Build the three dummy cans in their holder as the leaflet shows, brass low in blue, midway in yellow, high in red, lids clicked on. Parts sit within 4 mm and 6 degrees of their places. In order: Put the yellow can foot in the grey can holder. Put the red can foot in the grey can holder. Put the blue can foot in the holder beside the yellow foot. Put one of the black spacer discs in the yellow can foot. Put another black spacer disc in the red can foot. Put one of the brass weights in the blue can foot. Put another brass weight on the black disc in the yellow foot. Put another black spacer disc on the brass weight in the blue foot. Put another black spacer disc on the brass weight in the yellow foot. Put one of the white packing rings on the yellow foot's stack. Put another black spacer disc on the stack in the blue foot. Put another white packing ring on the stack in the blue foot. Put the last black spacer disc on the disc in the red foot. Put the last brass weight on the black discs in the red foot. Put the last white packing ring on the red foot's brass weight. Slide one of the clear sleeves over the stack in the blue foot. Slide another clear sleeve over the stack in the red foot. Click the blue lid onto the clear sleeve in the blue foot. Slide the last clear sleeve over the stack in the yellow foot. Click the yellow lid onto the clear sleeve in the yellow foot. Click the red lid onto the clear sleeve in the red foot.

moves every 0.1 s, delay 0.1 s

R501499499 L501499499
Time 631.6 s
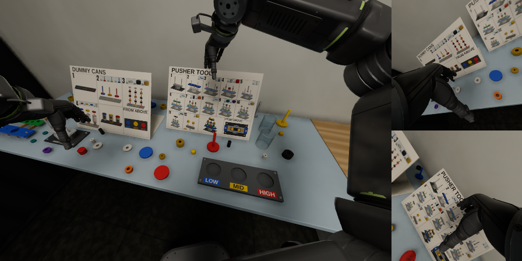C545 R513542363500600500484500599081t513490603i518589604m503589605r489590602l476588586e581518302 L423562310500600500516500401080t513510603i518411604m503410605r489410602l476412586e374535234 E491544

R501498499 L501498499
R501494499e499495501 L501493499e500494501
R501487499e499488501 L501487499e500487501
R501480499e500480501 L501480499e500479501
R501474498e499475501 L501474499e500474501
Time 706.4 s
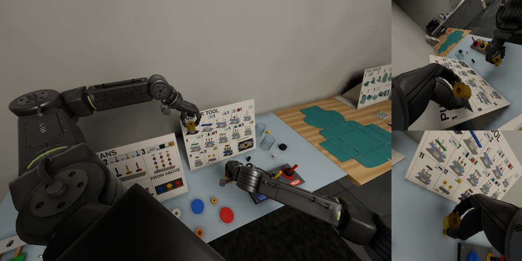C547 R542644316500600500500500600031t513516605i520560606m505561605r492534548l482534544e602582247 L499599350503600496403502474031t512484604i520441605m505441605r491465548l482465543e407554317 E535546

R563471486m500492497e534469461 L562528484501497500500
R560474487t501516496r500501499l500501500e529472461 L559530480502497500500
R555479488e523476464 L557533477502497501500
R541490490e515485473 L555535474502497501500
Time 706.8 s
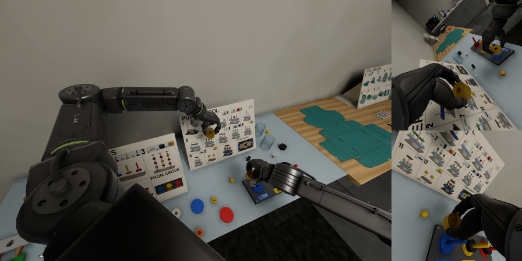C546 R563634312500600500500500600031t513516605i520560605m505560605r491535547l482535543e614572234 L520608346502600497404501471031t512484604i520441605m505441605r491465548l482465543e423557329 E535546

R527499493e508494483 L554537472502497501500
R513502496e503498493 L553537472502497501500t502484497m500508497r500499499
R505501498 L553536473
L550536477501498500500
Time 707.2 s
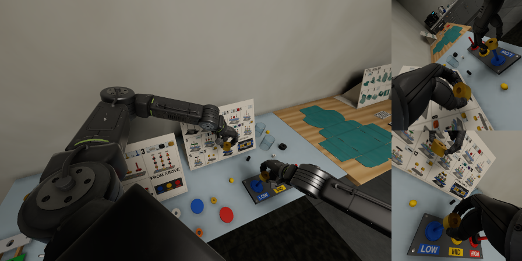C546 R574632309499600500500500600031t513517604i520560605m505560605r491536547l482535543e617568227 L538620338500600499405500467031t512484604i520441605m505441605r491464547l482465543e442563336 E535546

L544535481e550523500
L530531487
L515525493
L505515497
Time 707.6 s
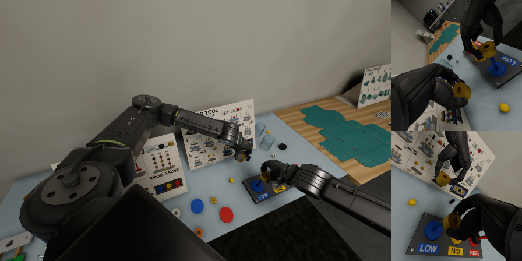C546 R574633309500600500500500600031t513517604i520560605m505560605r491536547l482535543e617568227 L554632331500600499406499466031t513485605i520441605m505442605r491464547l482465543e459571337 E535546

hold
L499502499
hold
hold
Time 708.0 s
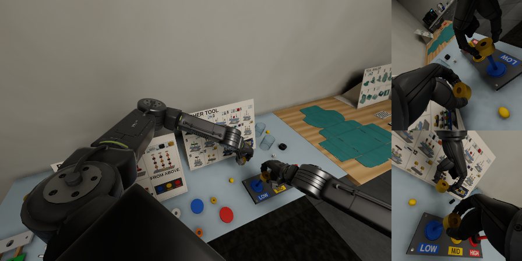C546 R574633309500600500500500600031t513517604i520560605m505560605r491536547l482535543e617568227 L556636331500600500406500466031t513485605i520441605m505442605r491464547l482465543e461574336 E535546

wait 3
L498499499
R499499499
L498499499
hold
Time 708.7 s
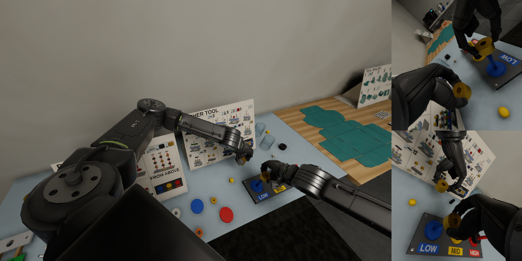C546 R574633309500600500500500600031t513517604i520560605m505560605r491536547l482535543e617568227 L555637331500600500406500466031t513485605i520441605m505442605r491464547l482465543e461574336 E535546

hold
R498501500
R497503500 Lt500484497i500508499
R497509500
R498516500
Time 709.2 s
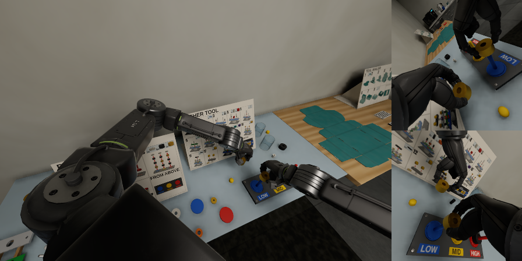C546 R574634310500600500500500600031t513517604i520560605m505560605r491536547l482535543e617569227 L555637331500600500406500466031t512485605i521441606m505442605r491464547l482465543e461574336 E535546

R499531499
R499544499
R499547498e491526503
R499541498e491522504
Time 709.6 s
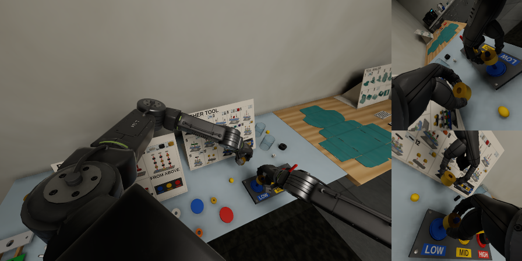C546 R574645310500600500500500600031t513517604i520560605m505560605r491536547l482535543e615574228 L555637331500600500406500466031t512485605i521441606m505442605r491464547l482465543e461574336 E535546

R499529498e493516503
R499518499e495511502
R499509499e497506502
Re498502502 Lt502484497
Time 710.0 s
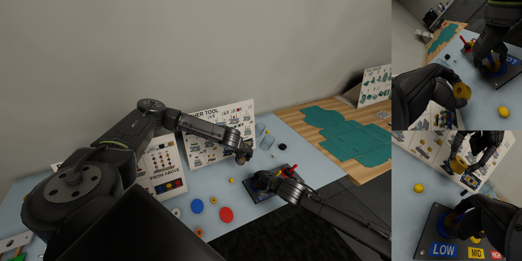C546 R574655310499600500500500600031t513517604i520560605m505560605r491536547l482535543e613581229 L555637331500600500406500466031t512485605i521441606m505442605r491464547l482465543e461574336 E535546

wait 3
Rt500511498i500495499m500494498
R500499499t500504500i500498500m500498500
R500498499t500499500i500501500m500501500
R500497499t500499500i500501500m500501500
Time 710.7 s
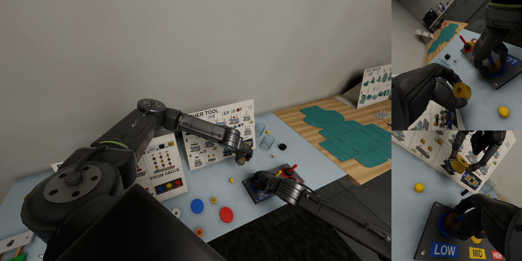C546 R574656310500600500500500600032t513516604i520560605m505561605r491536547l482535543e613581229 L555637331500600500406500466031t512485605i521441606m505442605r491464547l482465543e461574336 E535546

R499493499t500499500i500502500m500502500
R499486499t500498500i500503500m500502500
R499473499t500495500i500506500m500506500r500499501l500499501 Lt503484497i498508498
R499461499t500493500i500508500m500509500r500498503l500500502
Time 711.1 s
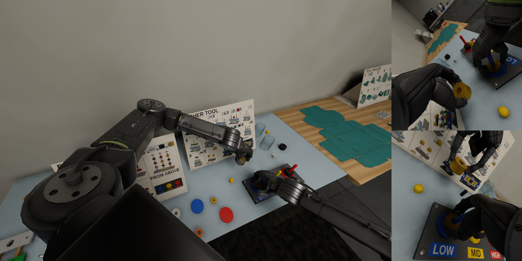C546 R574654310500600500500500600036t513514605i520563605m505563605r491536547l482535543e613580229 L555637331500600500406500466031t512485605i521441606m505442605r491464547l482465543e461574336 E535546

R500451499500499500500i500507500r500499505l500499503e510471498
R501447497500497500500l501498503e510467497 L500499499
R507445492500492500500r500500502l501498504e513461488 L504497497
R514446485500487500500r500500502 L511495495
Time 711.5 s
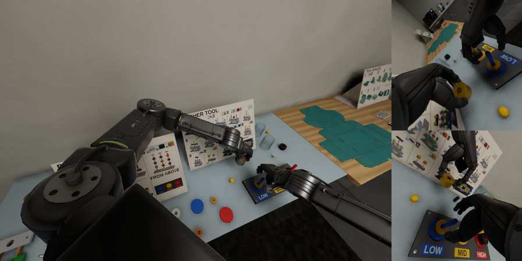C546 R574639310500600500499500600051t512507605i520571605m506572605r492534551l482534546e616572227 L555637331500600500406500466031t514485605i520441606m505442605r491464547l482465543e461574336 E535546

R522447478500483500500l500500503 L524492491
R528448474500481500500r500500502 L537490487
R531449471500480500500r500500502 L548488483
R533450470499480501500 L554488481e555498489
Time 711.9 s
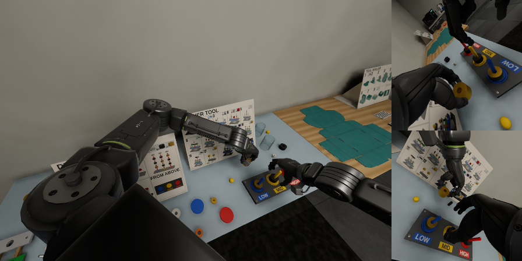C546 R580621304501600501481500598052t513507605i520571605m505572605r492534554l482533550e621558217 L562635329500600500406500466031t514485605i520441606m505442605r491464547l482465543e468574336 E535546

R533451469499479501500 L557489479t500484497e558497485
R534452468500479501500 L558490479e558499480
R534453468500479500500 L555493481e555500477
R534454468500480500500 L549496483e549502475
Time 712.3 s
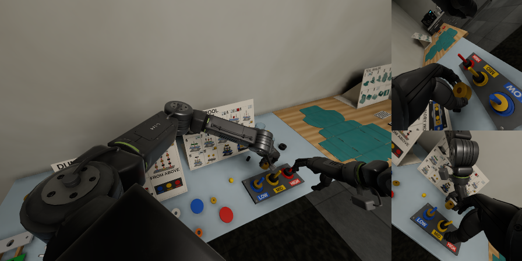C546 R592604293500600500459500591052t513507605i520571605m505572605r492534555l482533550e622550202 L581632323499600499406499466031t513485605i520441606m505442605r491464547l482465543e487574331 E535546

R532459470500481500500 L535501487e537503479
R528465473499484500500 L521505491e523504485
R521477479499489500500 L509505496
R514488486
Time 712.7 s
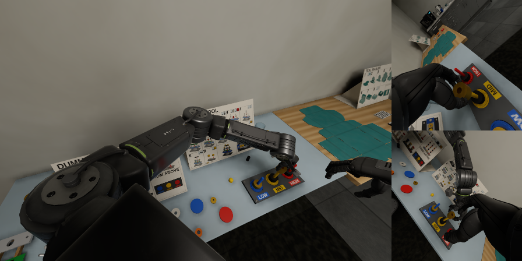C546 R603590283500600501440499580052t513507605i520571605m505572605r492534555l482533550e621549192 L595632318499600500406499466031t513485605i520441606m505442605r491464547l482465543e500574325 E535546

hold
R502498497
R500499498
hold
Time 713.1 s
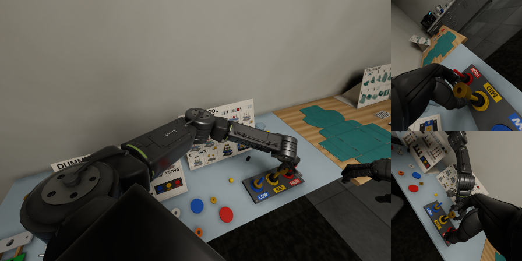C546 R607587280500600500436500577052t513507605i520571605m505572605r492534555l482533550e621548190 L596633318500600500406500466031t513485605i520441606m505442605r491464547l482465543e501574324 E535546

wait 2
R498499500
hold
R497499501 L498498501
hold
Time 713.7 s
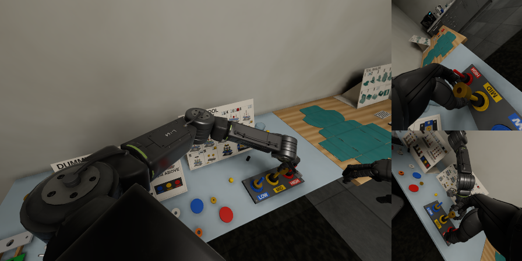C546 R607587280500600500436500577052t513507605i520571605m505572605r492534555l482533550e621548190 L596633318500600500406500466031t513485605i520441606m505442605r491464547l482465543e501574324 E535546

hold
hold
hold
L498500500
L498502501
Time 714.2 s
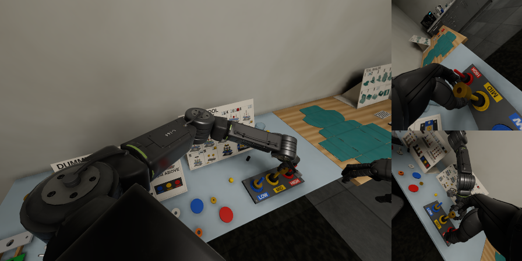C546 R607587280500600500436500577052t513507605i520571605m505572605r492534555l482533550e621548190 L596633318500600500406500466031t513485605i520441606m505442605r491464547l482465543e501574324 E535546

L497506501
L498512500
L498523499
L498534499
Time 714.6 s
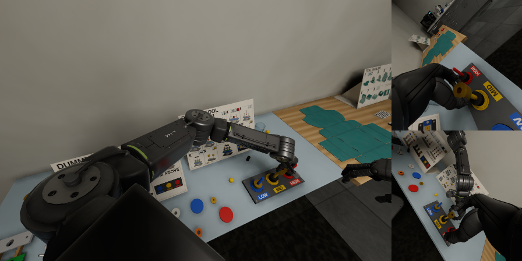C546 R607587280500600500436500577052t513507605i520571605m505572605r492534555l482533550e621548190 L596636318500600500406500466031t513485605i520441606m505442605r491464547l482465543e501576324 E535546

L498536499
L498531499t500484497m500507497
L498521500
L498512500
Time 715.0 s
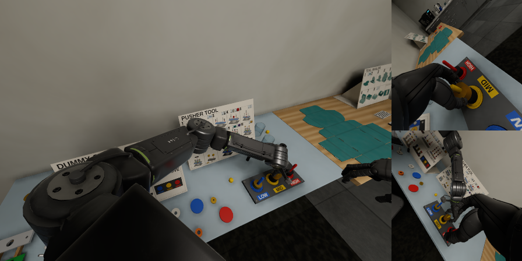C546 R607587280500600500436500577052t513507605i520571605m505572605r492534555l482533550e621548190 L596647318500600500406500466031t513485605i520441606m505442605r491464547l482465543e501582320 E535546

L498506499
hold
hold
hold
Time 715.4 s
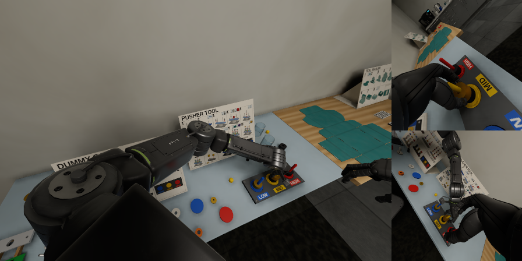C546 R607587280500600500436500577052t513507605i520571605m505572605r492534555l482533550e621548190 L596650319500600500406500466031t512485605i520441606m505442605r491464547l482465543e502584319 E535546

Lt501488498i499506498m500505498
Lt500496500i500502500m500502500
L499499500t500501500i500499500m500499500
L499497500t500501500i500499500m500499500
L498492500t500502500i500498500m500498500
L498484499t500502500i500497500m500498500e500490505
L498470499t500505500i500493500m500494500r500501501l500500501e499481509
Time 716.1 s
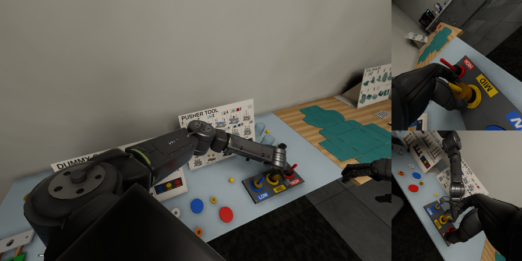C546 R607587280500600500436500577052t513507605i520571605m505572605r492534555l482533550e621548190 L596648319500600500406500466036t512488605i520439606m505440605r491464547l482465543e502584319 E535546

R497500500 L498457500t500507500i500490500m500490500l500501503
R493505503500501500500 L494445502t501504500r500501505
R487512507500502500500 L489439504m500494501r500501504l501501504
R478524513500504500500 L481436507l500500503
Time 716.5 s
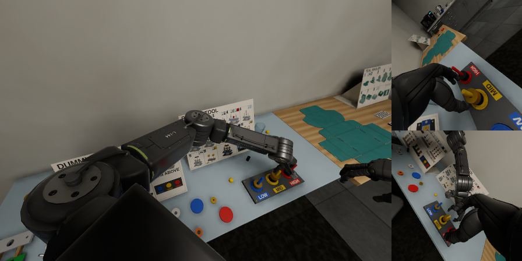C546 R606588281500600500436500577052t513507605i520571605m505572605r492534555l482533550e621549190 L595634319500600500406500466051t512493605i520429606m505430605r492465550l482466546e500577324 E535546

R471532519500505500500 L475436509m500499500r500500502e477466521
R471531518500505500500 L471437511l500500501e474465520
R477524514 L468438513r500500502
R486514507501502500500 L467439513l500500501
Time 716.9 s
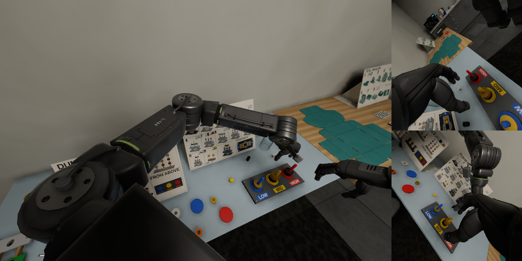C546 R598598286500600499440501580052t513507605i520571605m505572605r492534555l482533550e622550195 L588613322501600500406501466052t513493605i520428606m505428605r492466553l482466548e493565331 E535546

L466441513r500500502
R497501500 L468446512
L470454511l501501501
L477469509
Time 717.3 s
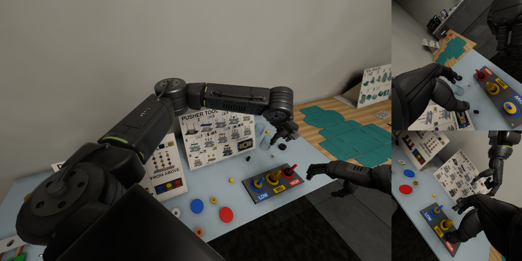C546 R596601288500600500441500581052t513507605i520571605m505572605r492534555l482533550e622551197 L577593327501600500406501466052t513493605i520428606m505428605r492466555l481466549e482556336 E535546

L484483507
hold
L496498501
hold
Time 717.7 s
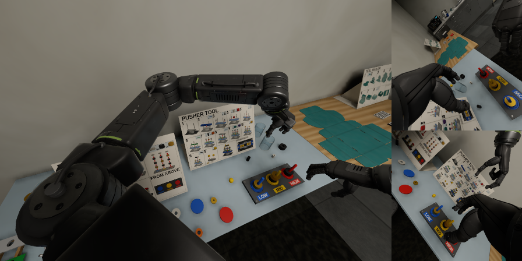C546 R596601288500600500441500581052t513507605i520571605m505572605r492534555l482533550e623551197 L572587329500600500406500466052t513493605i520428606m505428605r492466555l482467550e477552337 E535546

L498499499
hold
hold
hold
hold
R499500499
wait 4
B500501504
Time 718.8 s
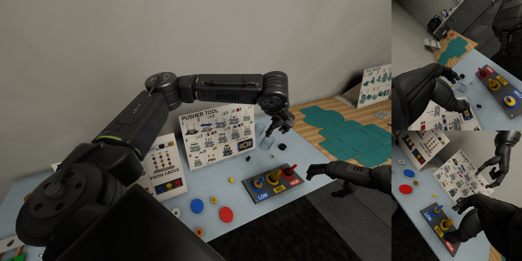C546 R596601287500600500441500581052t513507605i520571605m505572605r492534555l482533550e622551197 L572587329500600500406500466052t513493605i520428606m505428605r492466555l482467550e476552337 E535546

B501502511
B501503519
B501504526
B501506533
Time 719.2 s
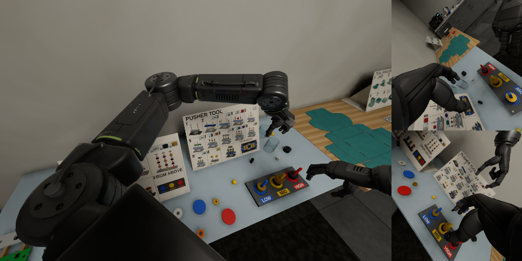C546 R596601288500600500441500581052t513507605i520571605m505572605r492534555l482533550e622551196 L572587329500600500406500466052t513493605i520428606m505428605r492466555l482467550e477552338 E535546

B502507541
B502508548
B502510554
B502511559
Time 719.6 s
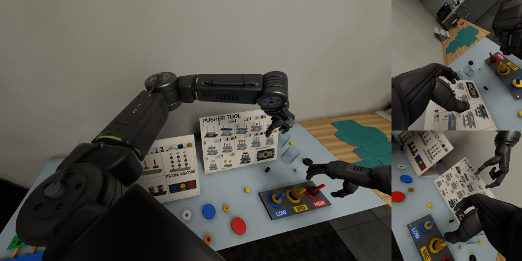C546 R596601288500600500441500581052t513507605i520571605m505572605r492534555l482533550e622551194 L572587329500600500406500466052t513493605i520428606m505428605r492466555l482467550e479552337 E535546

B503511564
B503512569
B503513574
B503514577
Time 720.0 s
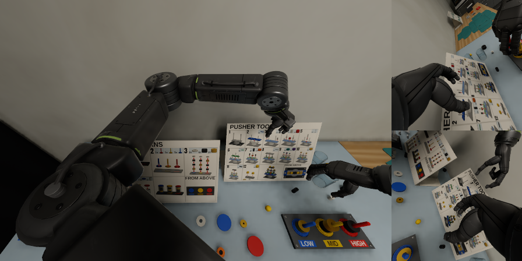C546 R596601287500600500441500581052t513507605i520571605m505572605r492534555l482533550e622551193 L572587329500600500406500466052t513493605i520428606m505428605r492466555l482467550e480552337 E535546

B503514579
B503515581
B503515583
B503515584
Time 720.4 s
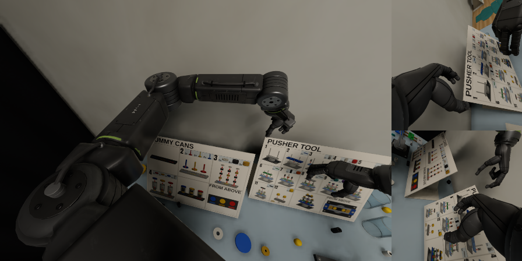C546 R596601287500600500441500581052t513507605i520571605m505572605r492534555l482533550e622551192 L572587329500600500406500466052t513493605i520428606m505428605r492466555l482467550e480552337 E535546

B503514583
B503514582
B503514580
B503514578
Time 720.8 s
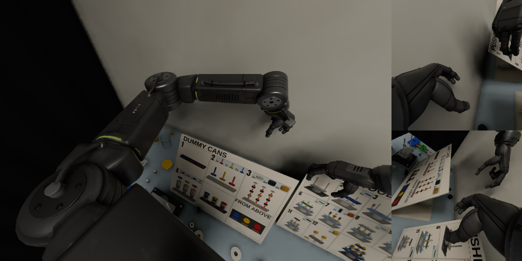C546 R596601287500600500441500581052t513507605i520571605m505572605r492534555l482533550e622551192 L572587329500600500406500466052t513493605i520428606m505428605r492466555l482467550e480552337 E535546

B503514575
B503513571
B502512567
B502511562
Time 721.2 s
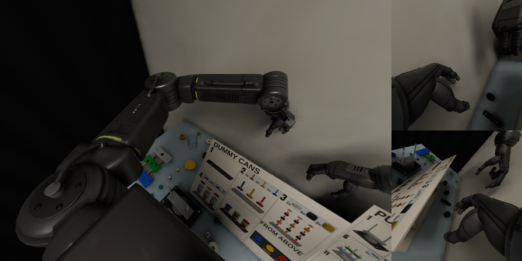C546 R596601287500600500441500581052t513507605i520571605m505572605r492534555l482533550e622551192 L572587329500600500406500466052t513493605i520428606m505428605r492466555l482467550e480552337 E535546

B502510556
B502508550
B502507543
B502507536
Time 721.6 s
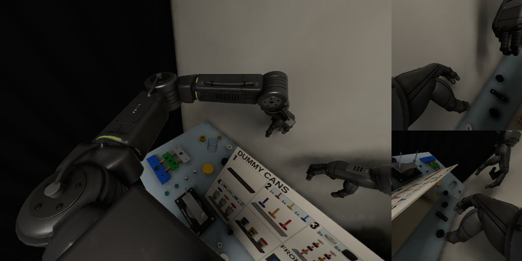C546 R596601287500600500441500581052t513507605i520571605m505572605r492534555l482533550e623551194 L572587329500600500406500466052t513493605i520428606m505428605r492466555l482467550e479552337 E535546

B502506529
B501504522
B500502515
hold
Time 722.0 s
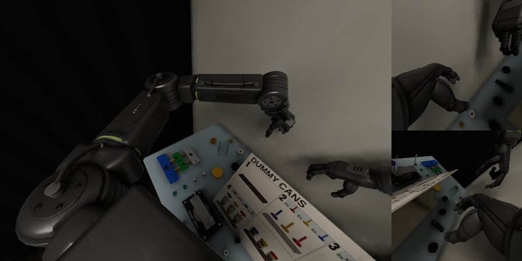C547 R596601287500600500441500581052t513507605i520571605m505572605r492534555l482533550e623551195 L572587329500600500406500466052t513493605i520428606m505428605r492466555l482467550e477552337 E535546

hold
hold
hold
hold
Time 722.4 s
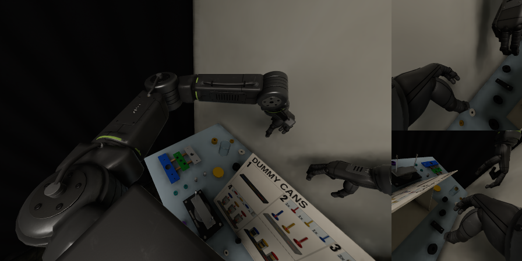C546 R596601287500600500441500581052t513507605i520571605m505572605r492534555l482533550e622551197 L572587329500600500406500466052t513493605i520428606m505428605r492466555l482467550e476552338 E535546

hold
hold
hold
hold
hold
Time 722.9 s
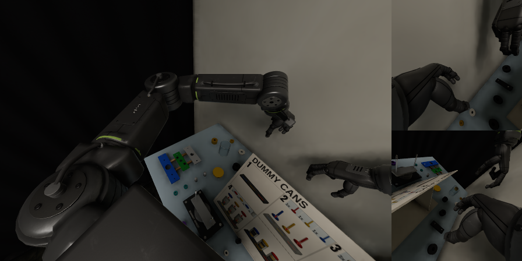C546 R596601287500600500441500581052t513507605i520571605m505572605r492534555l482533550e622551197 L572587329500600500406500466052t513493605i520428606m505428605r492466555l482467550e476552337 E535546

Re499490504
Re499482504
Re498476506
Re498476505
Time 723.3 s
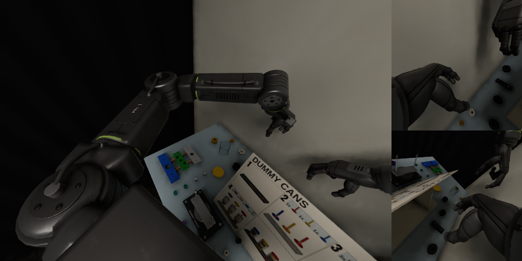C546 R596601287500600500441500581052t513507605i520571605m505572605r492534555l482533550e622548197 L572587329500600500406500466052t513493605i520428606m505428605r492466555l482467550e476552337 E535546

Re497477507
hold
hold
hold
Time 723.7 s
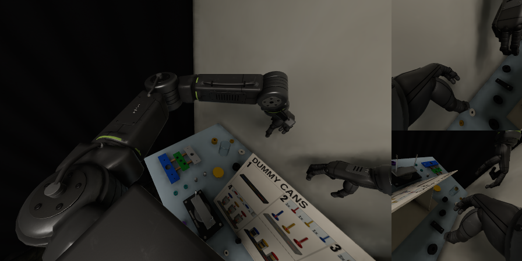C546 R596601287500600500441500581052t513507605i520571605m505572605r492534555l482533550e621541198 L572587329500600500406500466052t513493605i520428606m505428605r492466555l482467550e476552337 E535546

hold
R501499496 L497504500500501500500
R504499492 L494511501500502500500
R513507484504499500500 L489524503500503500500
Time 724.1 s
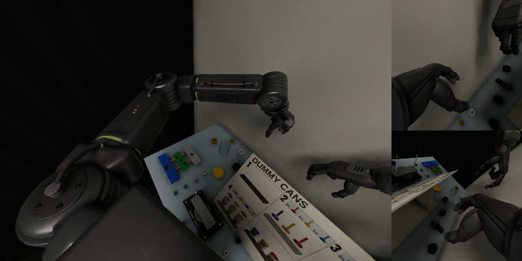C546 R597601287500600500441500581052t513507605i520571605m505572605r492534555l482533550e621541198 L572588329500600500406500466052t513493605i520428606m505428605r492466555l482467550e476552337 E535546

R522518477508498500500 L484537505500505500500
R527535478514496502500 L481549506500507500500
R528548485517495502500 L479557507500508500500
R522555496517496501500 L478561508500508500500e476527500
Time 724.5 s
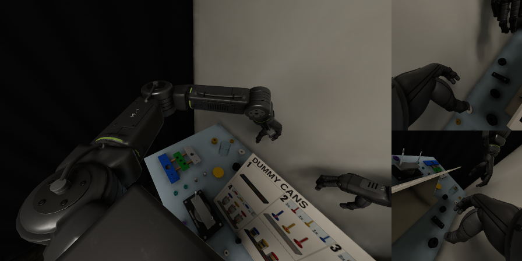C546 R604609281498599511439490578052t513507605i520571605m505572605r492534555l482533550e621547189 L567601331500600500404500472052t513493605i520428606m505428605r492466555l482467550e471559338 E535546

R515555507514498498500 L478562508500508500500
R510552516509500495500e504518523 L479563508500508500500
R508549521503503492500e504514533 L480563507500508500500
R507547525498506489500e504508542 L483563506500509499500
